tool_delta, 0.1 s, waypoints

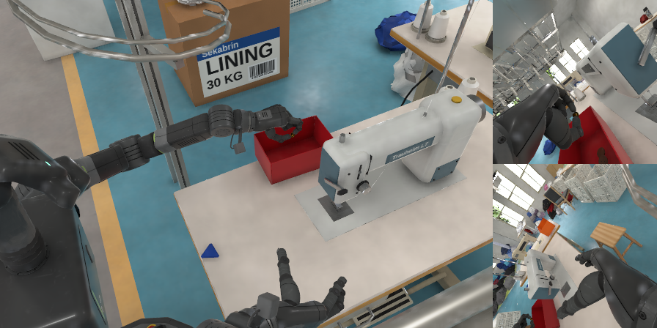R 73 646 321, 24 24 94, 86 39 -32, 96, tips 15 -12 123, 21 106 124, 4 106 125, -13 107 122, -28 104 102. L 87 803 822, 59 79 15, -78 61 -11, 4, tips 18 -33 107, 18 -59 108, 6 -45 64, -10 -42 58, -22 -41 52. Camera 1726, -5 75 67, 100 6 0

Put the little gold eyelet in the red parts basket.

R500501499500500500500 L483496532473501494498t500498498i501505498m500500500r501501501l501501501
